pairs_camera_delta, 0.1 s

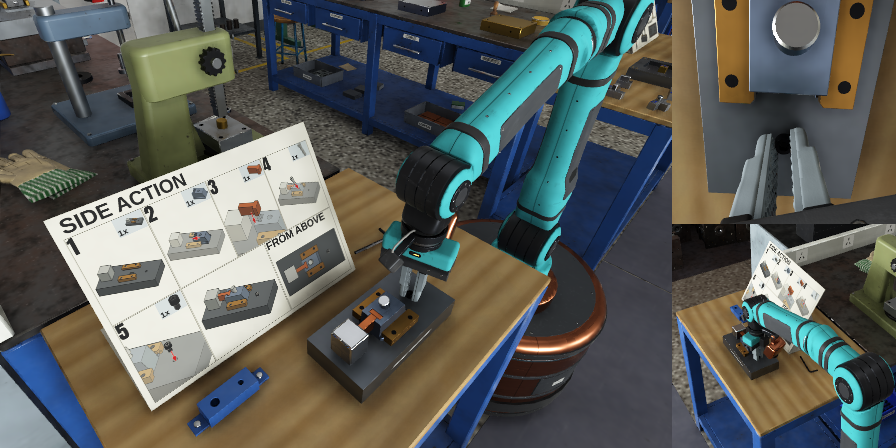R 129 115 725, -3 77 64, -88 -32 35, 12. Base. Camera 603, 3 -77 -64

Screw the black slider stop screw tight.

position x=+1 y=+0 z=-1 rotation rx=-0.1 ry=+0.0 rz=+0.0 grip=+15 | base forward=+0 left=+0 turn_left=+0.0
